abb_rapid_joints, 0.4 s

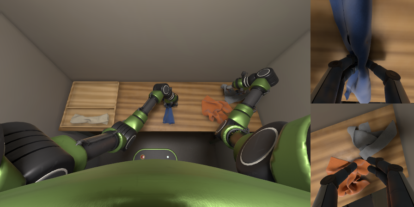R joints 40 20 81 34 -105 70, 524 -519 143, 13 -17 -98, -27 -95 13, 23, tips 0 -21 146, 12 19 147, -12 19 147. L joints -33 16 66 38 -66 108, 475 -106 19, -1 0 -100, -7 -100 0, 2, tips 0 13 145, 12 -7 145, -12 -5 147. Torso joints 795. Base. Head 0 66. Camera 94 -2 918, 41 0 -91, 0 -100 0
T_ROB_R: MoveAbsJ [39.7,20.4,81.4,34.5,-105.0,70.3], vmax, fine, tool0;
T_ROB_R: g_MoveTo 22.9;
T_ROB_R: Set_thumb [0.0,-20.7,145.6];
T_ROB_R: Set_index [11.5,19.4,146.5];
T_ROB_R: Set_middle [-11.5,19.3,146.5];
T_ROB_L: MoveAbsJ [-32.6,16.1,66.1,38.1,-66.1,108.1], vmax, fine, tool0;
T_ROB_L: g_MoveTo 2.0;
T_ROB_L: Set_thumb [0.0,12.8,144.6];
T_ROB_L: Set_index [11.5,-7.1,145.3];
T_ROB_L: Set_middle [-11.5,-5.3,146.8];
Set_torso [795.1];
Set_base [0.0,0.0,0.0];
Set_head [0.0,65.9];

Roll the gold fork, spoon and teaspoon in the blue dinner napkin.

T_ROB_R: g_MoveTo 22.7;
T_ROB_R: Set_thumb [0.0,-21.3,145.6];
T_ROB_R: Set_index [11.5,19.5,146.5];
T_ROB_R: Set_middle [-11.5,19.7,146.4];
T_ROB_L: MoveAbsJ [-32.6,15.8,67.4,37.7,-66.8,108.8], vmax, fine, tool0;
T_ROB_L: g_MoveTo 0.0;
T_ROB_L: Set_thumb [0.0,-6.1,135.6];
T_ROB_L: Set_index [11.5,5.9,139.3];
T_ROB_L: Set_middle [-11.5,11.7,138.8];
Set_base [0.0,-0.1,0.0];
Set_head [0.1,65.8];
